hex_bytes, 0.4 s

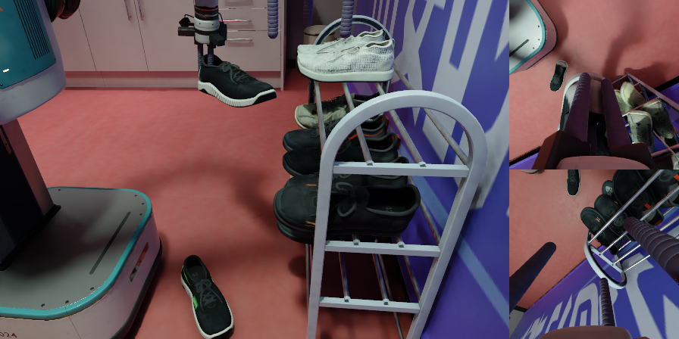R 86 120 625, 0 100 0, 11 0 99, 116. L -152 314 1042, -11 98 16, 43 -9 90, 22. Camera 955, -2 54 84, 100 3 0

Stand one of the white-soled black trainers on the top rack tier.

8008008008008008000006D16A74BA88581553EFFF
